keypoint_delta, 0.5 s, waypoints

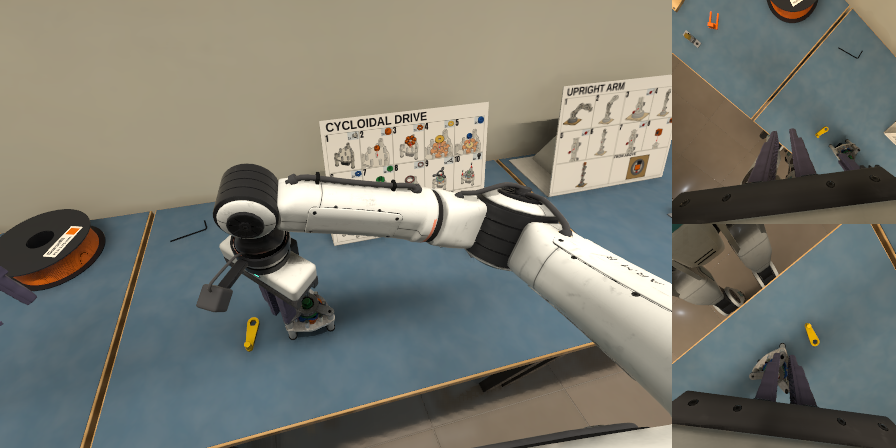R -91 460 213, 0 100 0, -84 0 54, 15. L -346 271 132, 0 100 0, 45 0 89, 21. Base. Head -9 48. Camera 576, 0 74 67, 100 0 0

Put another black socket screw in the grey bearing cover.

R502500501501500535499500461 L499500500 B500500500 E499500
